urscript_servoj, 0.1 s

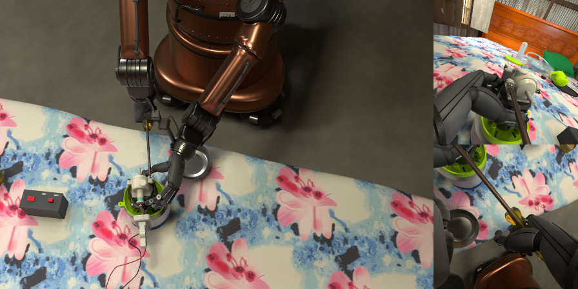R joints -15 76 -16 60 -3 49 82, 580 -23 131, -23 60 -77, 26 -72 -64, 0, tips 29 46 96, 17 34 55, 5 33 55, -7 29 51. L joints 10 103 35 33 -32 -20 45, 774 -5 139, 55 -76 -34, -81 -59 0, 56, tips 13 -4 105, 17 -73 105, 4 -73 106, -11 -76 102. Torso joints 8. Camera 1172 264 1273, -44 -11 -89, -25 97 1
servoj([-0.2571, 1.3228, -0.2719, 1.0473, -0.0477, 0.8606, 1.4287]) # right
rq_move(255) # right
set_thumb([0.029, 0.046, 0.096]) # right
set_index([0.017, 0.034, 0.055]) # right
set_middle([0.005, 0.033, 0.055]) # right
set_ring([-0.007, 0.029, 0.051]) # right
servoj([0.1738, 1.8060, 0.6121, 0.5770, -0.5543, -0.3409, 0.7869]) # left
rq_move(78) # left
set_thumb([0.013, -0.004, 0.105]) # left
set_index([0.017, -0.073, 0.105]) # left
set_middle([0.004, -0.073, 0.106]) # left
set_ring([-0.011, -0.076, 0.102]) # left
set_torso([0.008])

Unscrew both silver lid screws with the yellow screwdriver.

servoj([-0.2581, 1.3190, -0.2732, 1.0526, -0.0492, 0.8677, 1.4266]) # right
set_thumb([0.029, 0.048, 0.096]) # right
set_index([0.018, 0.036, 0.050]) # right
set_middle([0.006, 0.035, 0.049]) # right
set_ring([-0.008, 0.033, 0.048]) # right
servoj([0.1742, 1.8044, 0.6087, 0.5859, -0.5418, -0.3474, 0.7771]) # left
rq_move(126) # left
set_thumb([0.014, -0.036, 0.100]) # left
set_index([0.017, -0.051, 0.102]) # left
set_middle([0.004, -0.061, 0.103]) # left
set_ring([-0.010, -0.072, 0.103]) # left
